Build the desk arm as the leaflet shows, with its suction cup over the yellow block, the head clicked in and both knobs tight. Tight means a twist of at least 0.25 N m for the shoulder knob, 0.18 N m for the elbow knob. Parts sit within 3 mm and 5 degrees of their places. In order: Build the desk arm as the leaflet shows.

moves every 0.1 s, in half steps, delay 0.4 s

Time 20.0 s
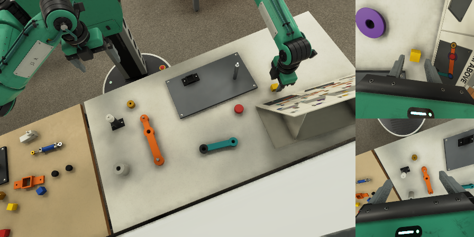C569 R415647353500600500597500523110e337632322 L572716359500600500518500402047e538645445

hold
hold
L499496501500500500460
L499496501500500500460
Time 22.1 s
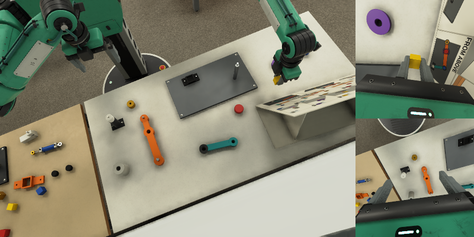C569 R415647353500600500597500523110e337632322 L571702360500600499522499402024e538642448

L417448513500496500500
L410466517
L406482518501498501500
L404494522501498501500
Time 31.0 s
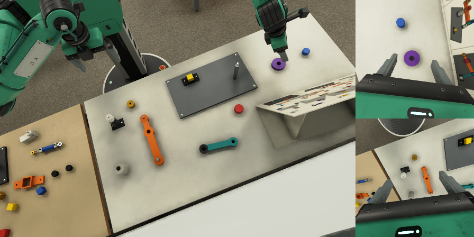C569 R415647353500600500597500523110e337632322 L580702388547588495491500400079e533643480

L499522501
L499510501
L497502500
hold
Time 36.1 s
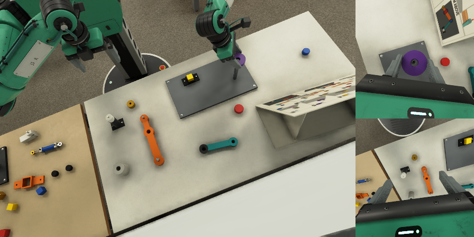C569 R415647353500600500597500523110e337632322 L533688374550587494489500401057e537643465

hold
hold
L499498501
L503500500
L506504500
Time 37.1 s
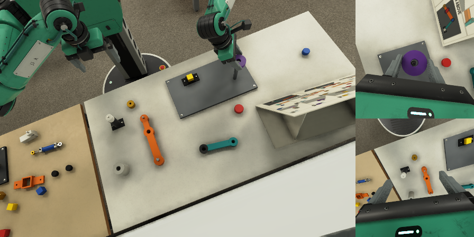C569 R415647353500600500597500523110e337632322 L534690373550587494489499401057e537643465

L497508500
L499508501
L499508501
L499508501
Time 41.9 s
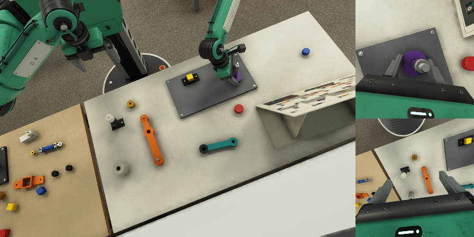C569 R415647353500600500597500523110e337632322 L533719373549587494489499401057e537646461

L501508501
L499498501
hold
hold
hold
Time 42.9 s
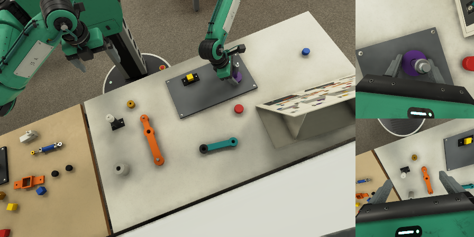C569 R415647353500600500597500523110e337632322 L533719373550587494489500401057e537646461

hold
hold
hold
R490498501e490496498 L497496500
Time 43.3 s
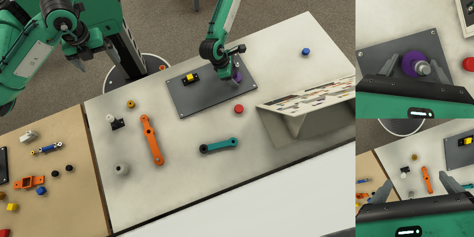C569 R415647353500600500597500523110e337632322 L534719373549587494489500401073e537646461

R482500498e476484497 L497492500
R466498495e459474497 L499482501
R454496493e444466497 L497474503
R438494491e421456499 L494466503
R423496489e401450503 L493458501
R413498487e387442513 L490450501
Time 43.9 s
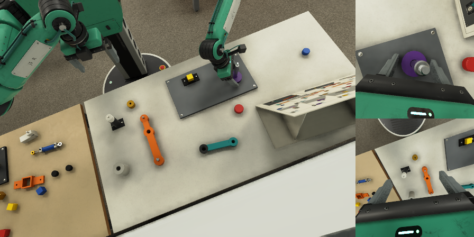C569 R414647353500600500597500523110e335630322 L534719373549587494489500401073e537646461

R406500485e378436524 L487444498
R403498485e379440534 L479442489
R402496484e388472531 L470440479
R402498481e397504526 L455444465
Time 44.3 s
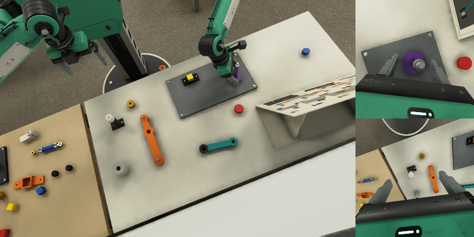C569 R402647351500600500597500523110e318621322 L533712373549587494489500401073e537645462

R402500478 L446450455500498500500
R403500480 L436458447499494501500
R403500485 L433460447498490504500
R404500487e404504549 L429458448498486507500
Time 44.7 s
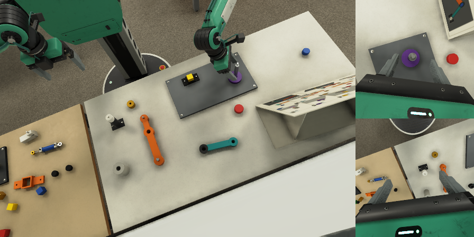C569 R380647347500600500597500523110e288611329 L528699370549587494489499401073e538645457

R404498487e406498558 L429458448497482508500
R402494487 L428460447495480510500
R403496485 L426464445495478510500e481484401
R410498484 L425474441495478510500
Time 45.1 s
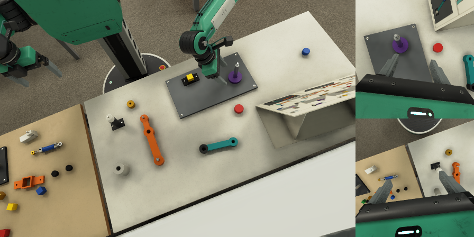C569 R362647343500600500597500523110e272616334 L517692360548587495492499400073e538645443

R421500488 L424482439495478510497
R434500492 L421492439495480510497e463426415
R446500494 L419496441495480510500e459400421
R462498497 L421494442492476510500e453428421
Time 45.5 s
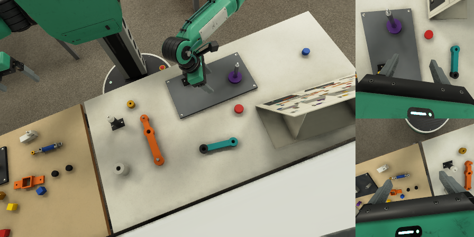C569 R340647339500600500597500523110e249620348 L500683348542591500509495401073e533643418

R476498497 L421500439494476511500
L427504440494478511500
L427502440494480511500
L425502441495480510500
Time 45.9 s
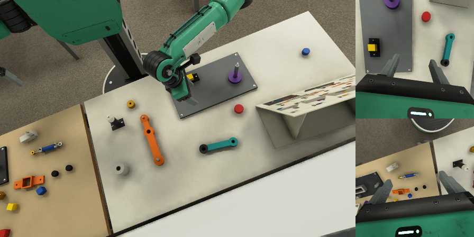C569 R327647337500600500597500523110e241624356 L484681334536593503524493403070e525630400

L427502440495480510500e445502434
L422504438494478511500e441504435
L422504438494478511500e438506437
R500498503 L421506437494478511500e435508440
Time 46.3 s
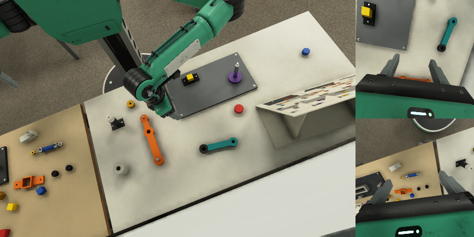C569 R325647336500600500597500523110e240625357 L468682321528596504540492409070e515630385

L424504437494480511500
L424504440492480510500
L424502442492478510500
L425502441495478510500
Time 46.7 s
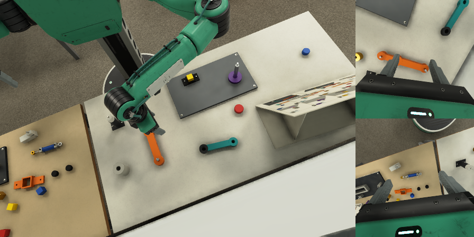C569 R325647337500600500597500523110e240625357 L452683308520598505555493417070e502631372

L425504441494478511500
L428508444494480511500e428510462
L433512447494480511500e429508467
L444524456494480508500
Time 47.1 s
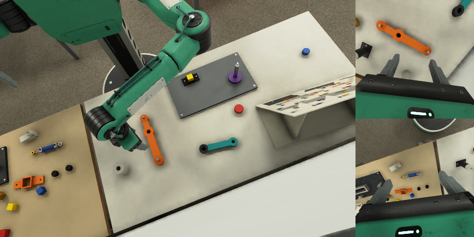C569 R325647336500600500597500523110e240625357 L435684295513599504568494427070e487633362

L457540464494482508500
L472548474495486507500
L482550484495488507500
L489544491
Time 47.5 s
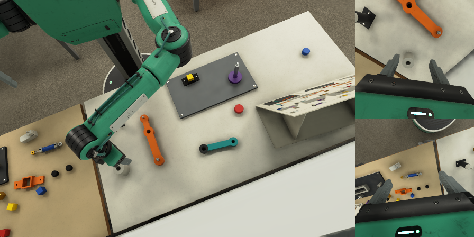C569 R324647336500600500597500523110e240625357 L420686283505600503578498438070e473636355

L493538495
L492532500
L494524503
L497516500
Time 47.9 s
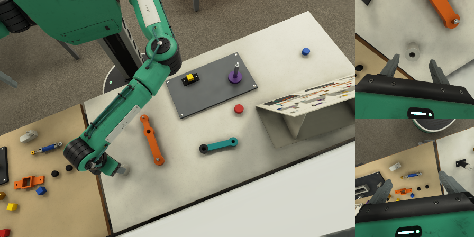C569 R325647336500600500597500523110e240625357 L414697277500600500584500446070e469642353

L500510500500498500500
hold
hold
hold
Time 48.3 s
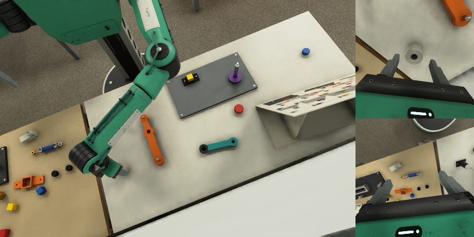C569 R324647336500600500597500523110e240625357 L412703276500600500584500446070e467646352

hold
hold
R504496504 L506498503
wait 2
R501498504
hold
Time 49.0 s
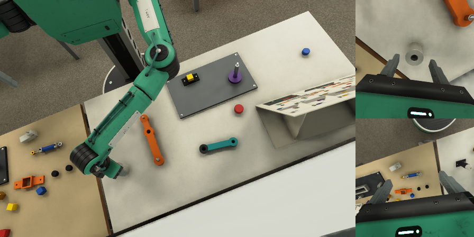C569 R325647337500600500597500523110e240624357 L412704276500600500585500447070e467646352

hold
L500502503
L500508503
L499514501
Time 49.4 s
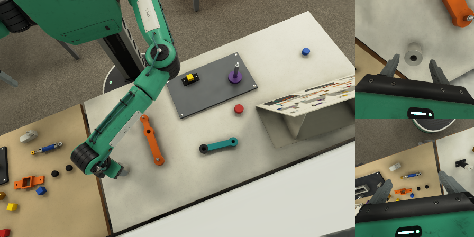C569 R325647337500600500597500523110e240624357 L413704276500600500585500447070e467646352

L497520500
L497522503e489508497
L498524504
L501524504
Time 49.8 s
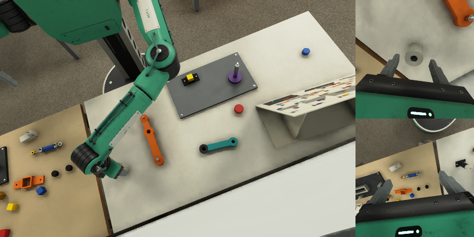C569 R325647337500600500597500523110e240624357 L413706276500600500585500447070e467647352

L501526504
L501518501
L501510501
L501504504
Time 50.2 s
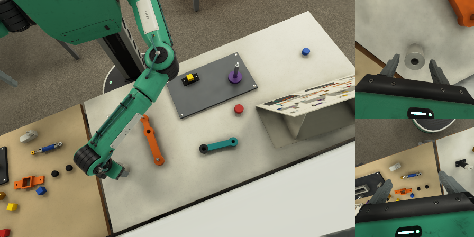C569 R325647337500600500597500523110e240624357 L412711276500600500585500447070e466649352

L501500504
hold
L501498501499500501460
L501498501499500501460
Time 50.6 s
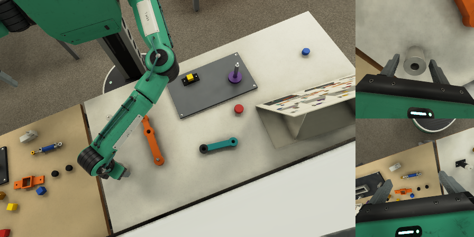C569 R325647337500600500597500523110e240624357 L412714276500600500585500447070e466651352

L501498501500500500460
L500498503500500500490
L500498503500500500490
L503498503500500500490
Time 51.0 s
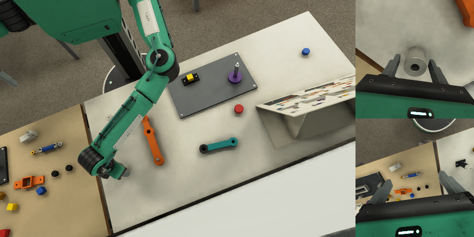C569 R325647337500600500597500523110e240624357 L412715276500600499585500447046e466651352

hold
hold
hold
hold
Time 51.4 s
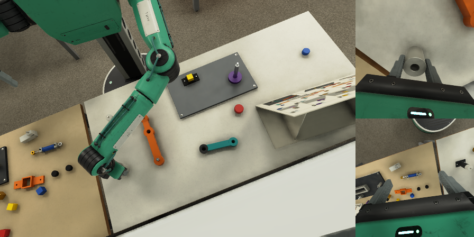C569 R325647337500600500597500523110e240624357 L412715276500600500585500447046e466651352

L501494504
L501490504
L501482501
L501474501
L503464503
L501454504
L500448503
Re501502499 L500444503e497470497
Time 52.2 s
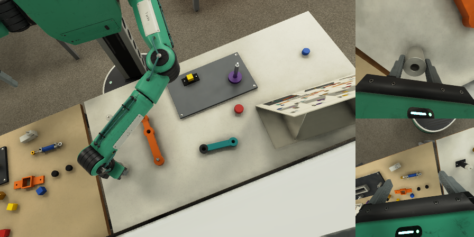C569 R325647337500600500597500523110e240624357 L412713276500600500585500447046e466650352

L507436507e503466500
L516428512e515466505
Re503500497 L533430527e536466513
L548442541e554470521
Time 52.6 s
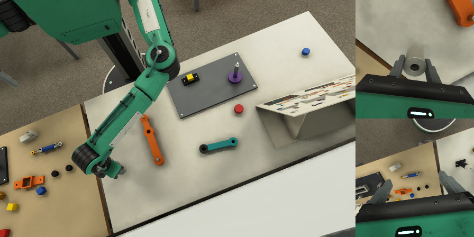C569 R325647337500600500597500523110e240624357 L412705276500600500585500447046e467647352

L564462550
L572474553
L578484559
L580484562
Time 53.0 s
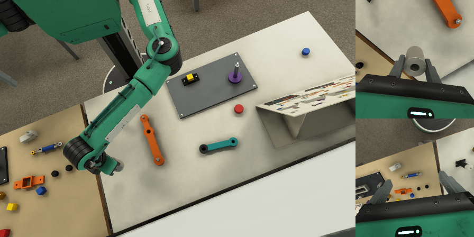C569 R325647337500600500597500523110e240624357 L416691280500600499585500447046e475638355

L579486563e577492552
L579486563
L577486565
L577484565
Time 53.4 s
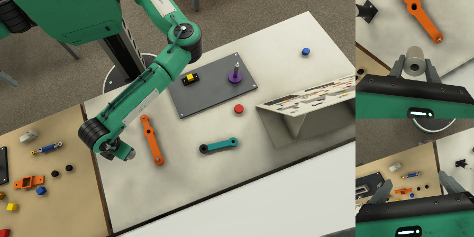C569 R325647337500600500597500523110e240625357 L431686291500600499585500447046e493637365

L576486563
L579488563e562496568
L578486562
L576484560
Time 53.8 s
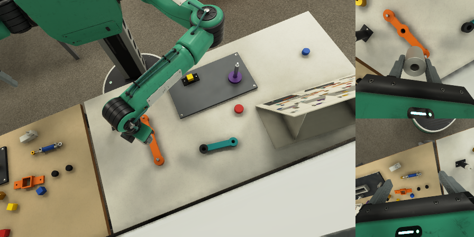C569 R325647337500600500597500523110e241625357 L447683304500600499585500447046e508636377

L576486560
L573484560
L575484562
L573482563
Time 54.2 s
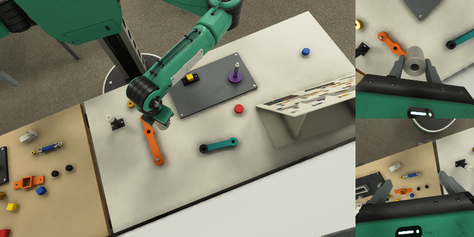C569 R325647337500600500597500523110e240624357 L463681316500600499585500447046e521635393

L572482562e532496577
L572482562
L575482562
L576484563
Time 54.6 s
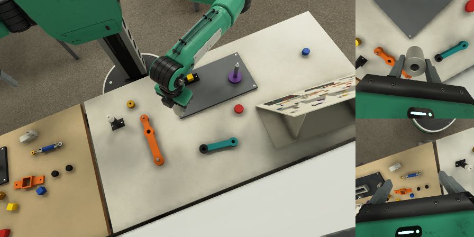C569 R325647337500600500597500523110e240624357 L479678329500600500585500447046e530636409

L577486565
L577490565
L575494562
L572494559
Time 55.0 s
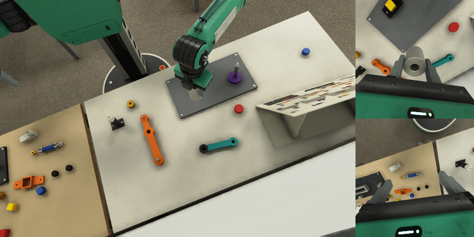C569 R325647337500600500597500523110e240624357 L494675342500600500585500447046e536637427

L569494559
L566494559
L561496555
L554500551
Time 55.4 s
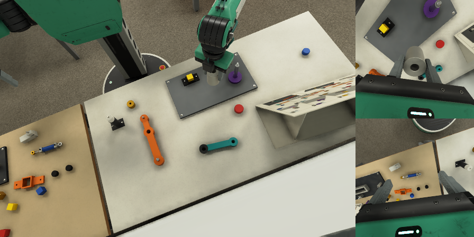C569 R325647337500600500597500523110e240624357 L511674355499600500585500447046e538639444

L546502545
L539502537
L528512528
L516524518
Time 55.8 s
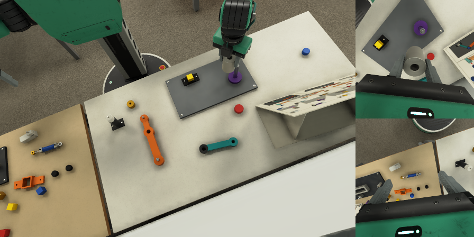C569 R325647337500600500597500523110e240624357 L525674366499600500585500447046e538641457

L505528509
L500522503
L499512501
L499506501
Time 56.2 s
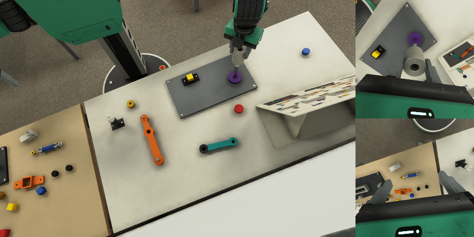C569 R325647337500600500597500523110e240624357 L532677373499600500585500447046e537642464

hold
hold
hold
hold
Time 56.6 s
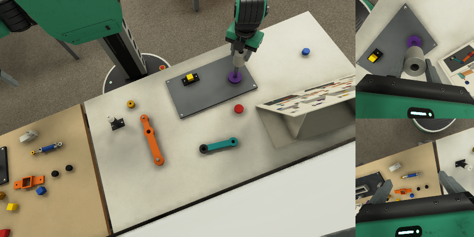C569 R325647337500600500597500523110e240624357 L533681373500600500585500447046e537642465

L496496501
L493496501
hold
hold
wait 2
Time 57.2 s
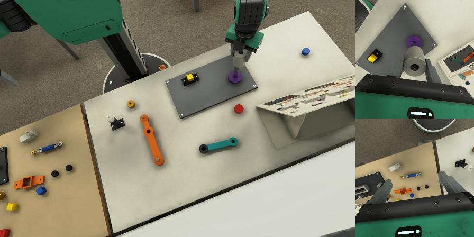C569 R325647337500600500597500523110e240624357 L533682373500600500585500447046e537642465

L497496503
L496498504499500499500
L496502504
L497506503
L499508501
L499508501
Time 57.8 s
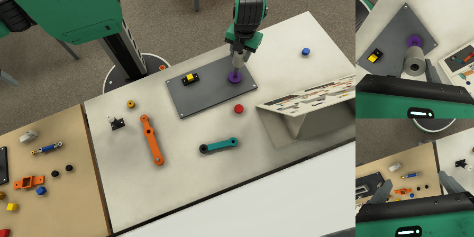C569 R325647337500600500597500523110e240624357 L532682373500600500585500447046e536642466

L499508501
L499508501
L499508501
L499508501
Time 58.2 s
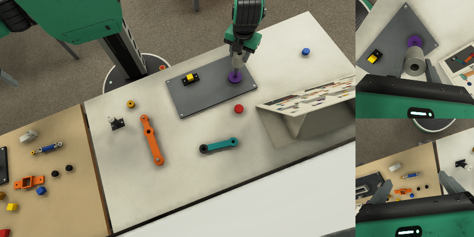C569 R325647337500600500597500523110e240624357 L532684374500600499585500447046e536642466

L499508501
L497508503
L499510501
L499508501
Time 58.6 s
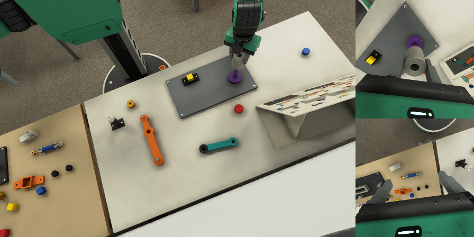C569 R325647337500600500597500523110e240624357 L532686374500600499585500447046e536642466

L499508501
L497508503
L499510501
L499508501
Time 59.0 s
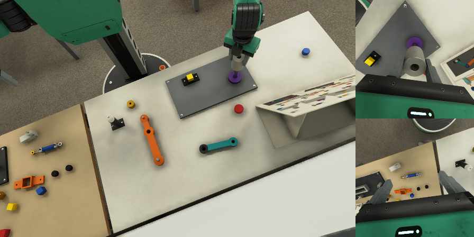C569 R325647337500600500597500523110e240624357 L532689374500600499585500447046e536643467

L500508503
L498508504
L499508501
L499508501
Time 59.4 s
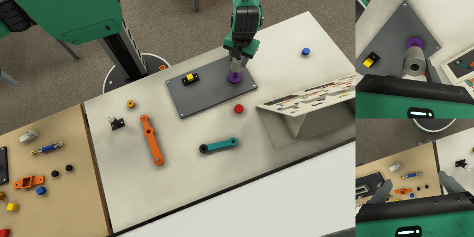C569 R325647337500600500597500523110e240624357 L532692374500600499585500447046e536643467

L499508501
L499508501
L499506501
L499506501
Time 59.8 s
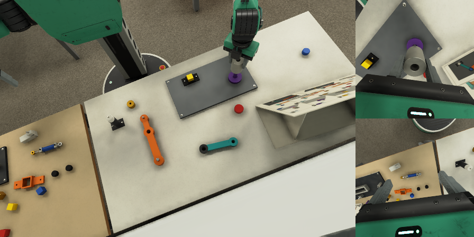C569 R325647337500600500597500523110e240624357 L532694374500600499585500447046e536643467

L499508501
L499510501
L499508501
L497508503
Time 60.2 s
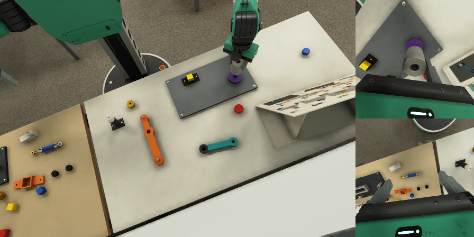C569 R325647337500600500597500523110e240624357 L532696374500600499585500447046e536643467

L498508504
L498508504
L498506504
L500506503
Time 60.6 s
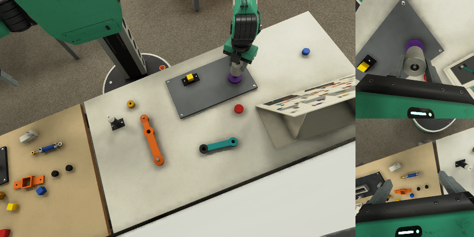C569 R325647337500600500597500523110e240624357 L532699374500600499585500447046e536643467

L500506503
L500508503
L500508503
L499508501
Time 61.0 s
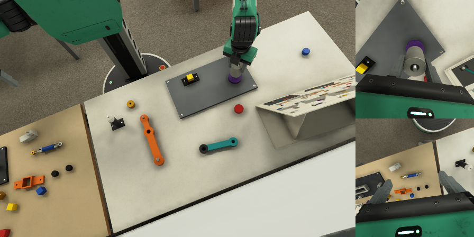C569 R325647337500600500597500523110e240624357 L532701374500600499585499447046e536643467

L499508501
L499510501
L499510501
L499508501
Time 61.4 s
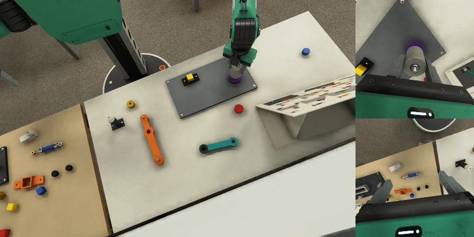C569 R325647337500600500597500523110e240624357 L532704374500600499585500447046e536643467

L499504501
L497504503
L497504503
L498502504
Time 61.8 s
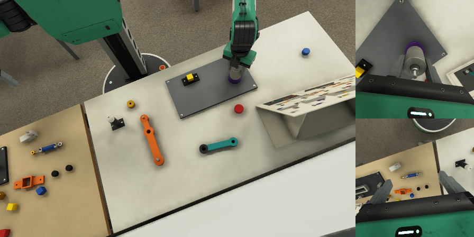C569 R325647337500600500597500523110e240624357 L532706374500600499585500447046e536643467

L498502504
L497502503
L499502501
L499504501
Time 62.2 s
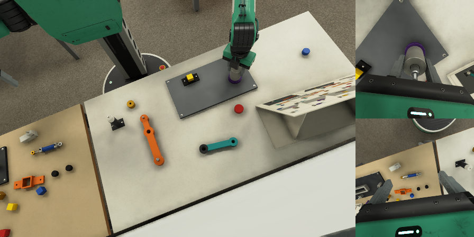C569 R325647337500600500597500523110e240624357 L532708374500600499585499447046e536644467

L500506503
L499498501
hold
hold
